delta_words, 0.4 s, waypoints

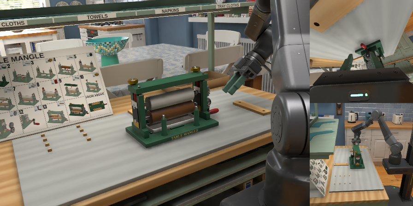R 244 304 990, -69 69 -19, 9 -17 -98, 53. Base. Camera 1184, -2 32 95, 100 7 0

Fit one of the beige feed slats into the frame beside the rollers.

R right 28 up 1 away 14 tipnear 3 cw 14 tipright 11 open 4 B500500500
